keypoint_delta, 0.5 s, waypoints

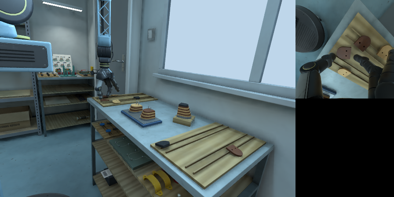R -269 256 999, 0 100 0, 33 0 94, 54, tips 0 -39 176, 30 124 157, 0 38 178, -30 125 157. Base. Camera 307, 2 25 97, 100 -7 0

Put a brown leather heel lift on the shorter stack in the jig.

R497511502506499516496499483t500508500i500500500m500491499r500499500 B500500500
